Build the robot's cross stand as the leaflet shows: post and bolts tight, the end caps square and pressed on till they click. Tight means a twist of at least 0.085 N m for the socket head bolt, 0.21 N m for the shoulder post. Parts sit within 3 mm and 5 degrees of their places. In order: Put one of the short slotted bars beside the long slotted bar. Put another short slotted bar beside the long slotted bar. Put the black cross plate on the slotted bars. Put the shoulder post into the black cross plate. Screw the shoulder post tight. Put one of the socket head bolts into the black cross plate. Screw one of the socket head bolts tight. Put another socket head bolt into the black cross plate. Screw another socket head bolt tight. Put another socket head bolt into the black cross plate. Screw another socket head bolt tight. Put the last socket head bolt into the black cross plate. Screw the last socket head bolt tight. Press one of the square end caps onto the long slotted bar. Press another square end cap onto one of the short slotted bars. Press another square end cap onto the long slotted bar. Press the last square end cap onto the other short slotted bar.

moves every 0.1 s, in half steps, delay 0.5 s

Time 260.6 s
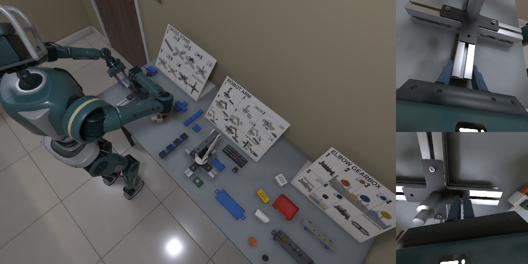C563 R428780447500600500582500443007e471707388 L397787476552566447428501431040e306720472

hold
hold
R500500500500500502512 L500500500500500500520
hold
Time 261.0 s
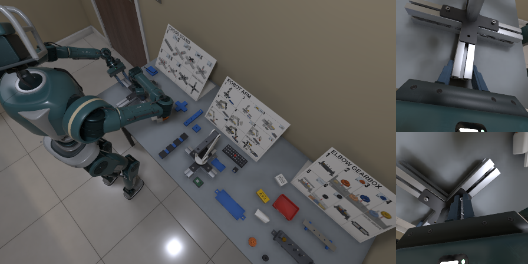C563 R428780446500600500512500401007e470711386 L397787476552566447428501431040e306720472

hold
hold
R500496500 L498496502
R500478500 L491478509
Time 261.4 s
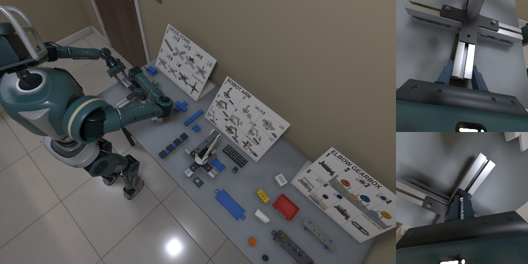C563 R428780446500600500499500400007e469712385 L397787476552566447428501431040e306720472

R504458500500498498504 L482456520
R520458496500488496500 L474444526500496502500
R539470490499478494500e521468490 L472446529502492504500
R563486486497466492500 L474456526507484507500
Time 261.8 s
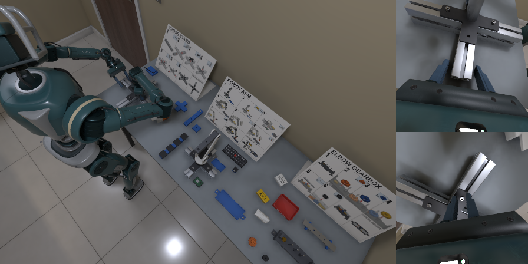C563 R428780446500600500499500400019e470712385 L397787476552566447428501431060e306720472

R585498482497454488500 L474464528509472513500
R604506478497442486500 L465466535514458521500
R618508477497434484500 L458460542518446526500
R624506477496430482500 L452456547523438528500
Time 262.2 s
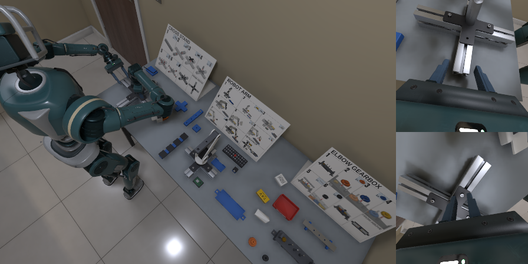C563 R429774446501600500502500400023e471709385 L394779479552567447429501430060e302716473

R624506477496430482500 L448454547523436530500
R622506477496430482500 L446454547521436530500
R622506477496430482500 L446454547521436530500
R622506477496430482500 L444454545521436530500
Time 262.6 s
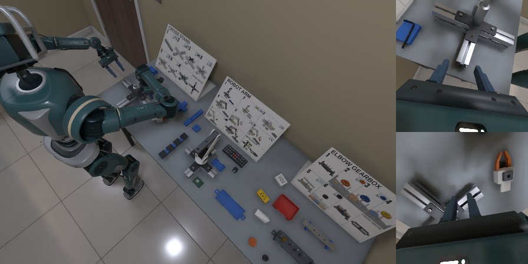C563 R446773443508600500533497406023e477703379 L388771485554575462443500418060e292708475

R623506479496430482500e516478450 L446456543521440530500
R621506479496430482500e513478449 L457464534516452525500
R621506479498432482500e510486453 L472476523512466517500
R615508480496434482500e506490459 L485488511505482510500
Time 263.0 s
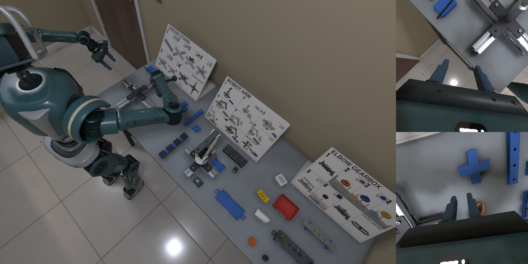C563 R471774438520598504573488433023e483699367 L377762495545589499484507402060e281696474

R603510483497440484500 L494496503502494504500
R571518489499458488500
R539524492499476494500
R516518497 L500502500
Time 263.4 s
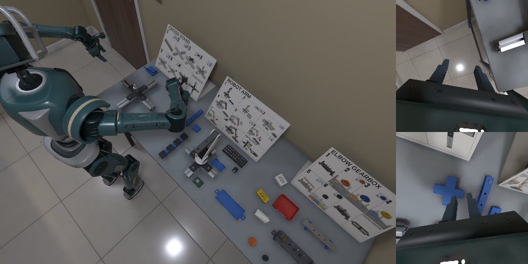C563 R497775433527595513594476476023e487694357 L367753504521594527522522405060e280691475

R504508500500496498500
hold
hold
R500508500491502513500
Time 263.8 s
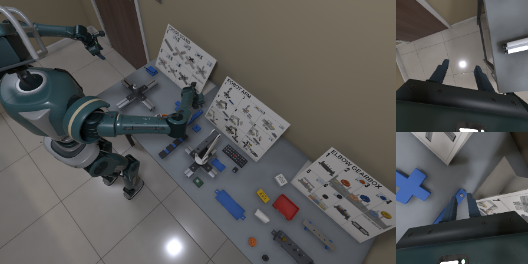C563 R517778429530593523593466515023e487694351 L365751506515594531528526408060e281690475

R500516498480502526500
R500520500473500535500
R498520500471500537500
R498516500477500530500
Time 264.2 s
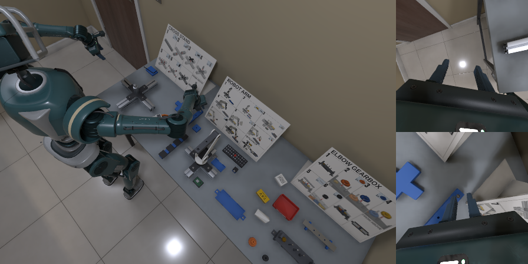C563 R519780429530592524591465520023e487695351 L365752506515594531528526408060e281690475

R496514500486500519500
R498516498493500509500
R500520498496500502500
R500516500
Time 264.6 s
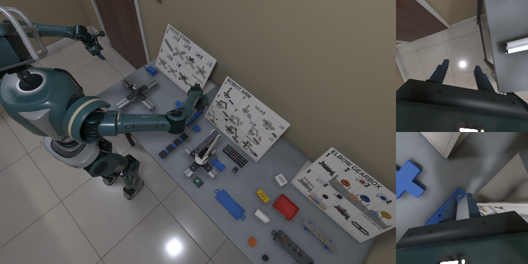C563 R520783428516598512596481523023e486697359 L365752506515594531528526408060e281690475

R502506500500500500476
hold
hold
hold
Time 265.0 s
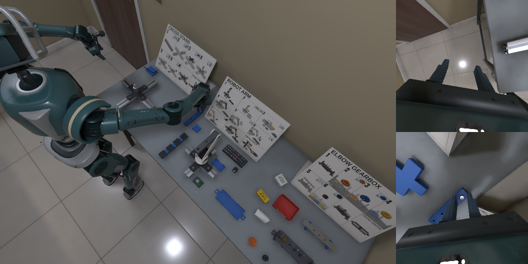C563 R519786429500600501597500524023e482701370 L365752506515594531528526408060e281690475

R500500500
hold
hold
hold
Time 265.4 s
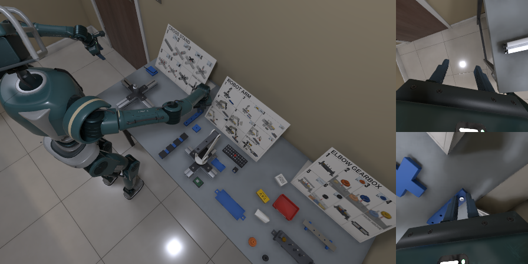C563 R519788428499600500597500524015e481703371 L365752506515594531528526408060e281690475

R500476500
R498454502
R486446505500496500500
R467458513500490500500
R446472523502482498500
R425484533502476498500
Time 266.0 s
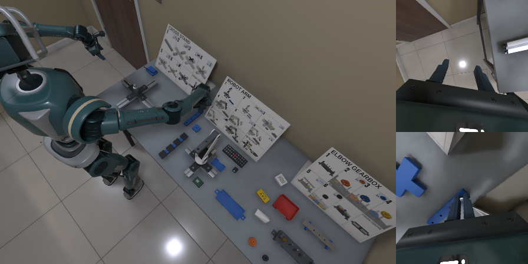C563 R519788428500600500597500524008e481703371 L365752506515594531528526408060e281690475

R405490539504472498500
R392490546504468498500
R386490549504466498500
R386488549504466498500e491490531
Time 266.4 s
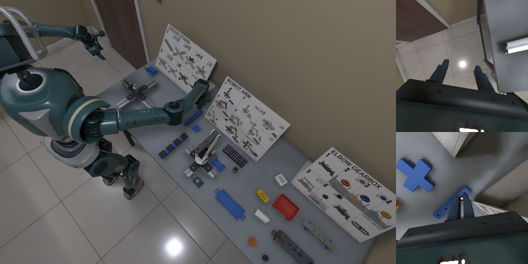C563 R516779430500600501596500527008e484697367 L365752505515594531528526408060e281690475

R388490546504466498500e488490539
R388490548506466497500
R386490549506466499500
R386488549504466500500
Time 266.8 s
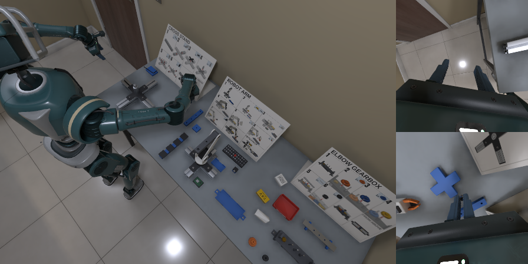C563 R498776438502600503589497545008e484695367 L365752506515594531528526408060e281690475

R388488548504464498500
R386490549506464497500
R386490547506466497500
R386490545504466498500
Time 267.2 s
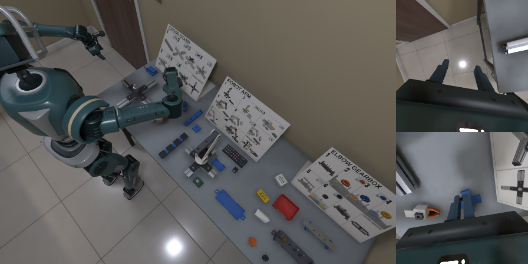C563 R474774448503600507575493565008e482693374 L365752506515594531528526408060e281690475

R385492541500466498500
R384496533496466498500
R385502518490466499500
R392504504484468501500
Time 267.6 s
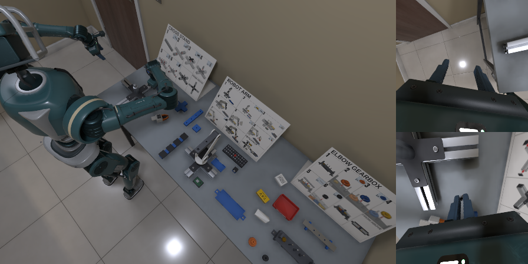C563 R451771458503599511556490582008e476694386 L365752506515594531528526408060e281690475

R413506498484476501500
R442504497488484501500
R472502497494492501500
R490500499
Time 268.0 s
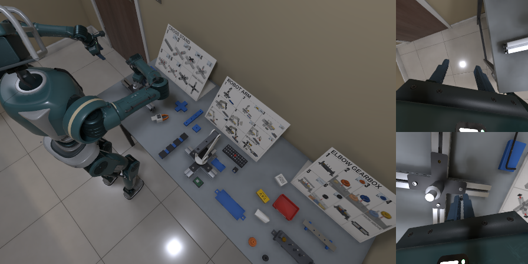C563 R427770467501599511535489593008e464694400 L365752506515594531528526408060e281690475

hold
hold
R500514500
R502528500
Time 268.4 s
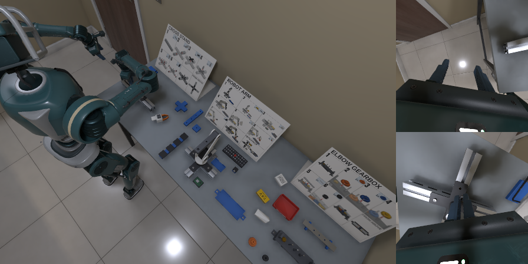C563 R408771467500600501517499599008e452696409 L364752506515594531528526408060e281690475

R500532500
R500524500500500498500
R500514500
hold
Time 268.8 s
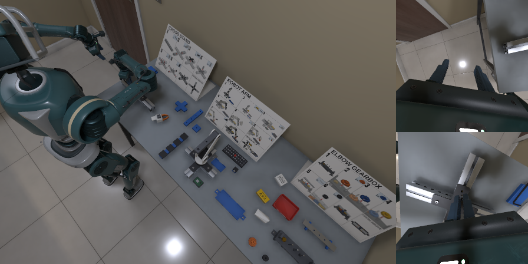C563 R407771467500600500516500599008e451696409 L365752506515594531528526408060e281690475

hold
hold
R500502500
R500504500500500502500
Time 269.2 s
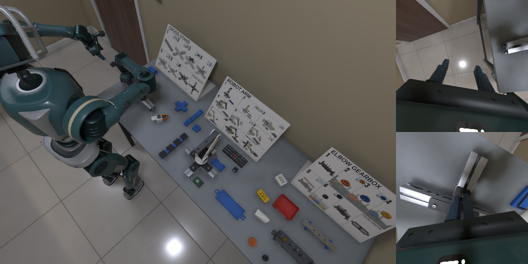C563 R407777467500600500516500599008e450699410 L365752506515594531528526408060e281690475

R500508500
R500508500
R500510500
R500510500
R500510500
R500500500
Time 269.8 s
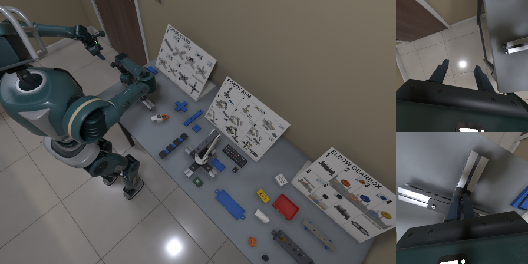C563 R407778467500600500516500599008e450700410 L365752506515594531528526408060e281690475

hold
hold
hold
hold
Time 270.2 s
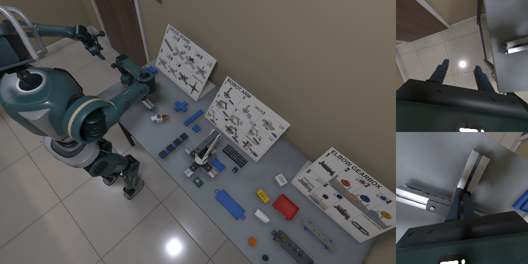C563 R407779467500600500516500599008e449701409 L365752506515594531528526408060e281690475

hold
R500500500500550500500
R500500500500600500500
R500500500498624500500
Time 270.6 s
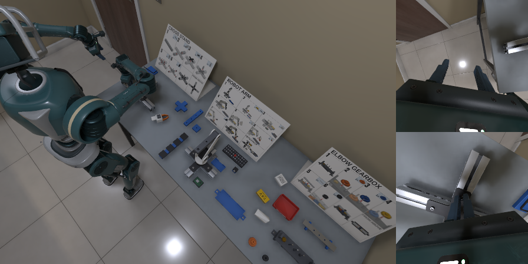C563 R407779467500600500516500599008e449701409 L365752506515594531528526408060e281690475

R500500500498624500500
R498500500500624500500
R500500500500624500500
R500500500498626500500
R500500500498626500500
